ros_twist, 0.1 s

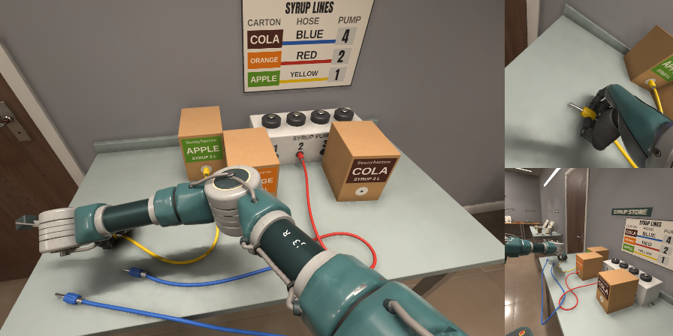R 608 149 856, 4 8 -100, 87 -49 0, 3, tips 18 34 105, 19 59 107, 6 45 62, -10 41 57, -22 42 51. Base. Head -24 40. Camera 131 -36 1411, 69 -31 -65, -41 -91 0

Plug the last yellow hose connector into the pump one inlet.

twist: {linear: {x: 0.000, y: 0.000, z: 0.000}, angular: {x: 0.00, y: 0.00, z: 0.00}}
gripper: {position: 0.000}
thumb: {thumb_x: 0.000, thumb_y: 0.000, thumb_z: 0.000}
index: {index_x: 0.000, index_y: 0.000, index_z: 0.000}
middle: {middle_x: 0.000, middle_y: 0.000, middle_z: 0.000}
ring: {ring_x: 0.000, ring_y: 0.000, ring_z: 0.000}
little: {little_x: 0.000, little_y: 0.000, little_z: 0.000}
cmd_vel: {linear: {x: 0.000, y: 0.000}, angular: {z: 0.00}}
head: {pan: 0.00, tilt: 0.00}
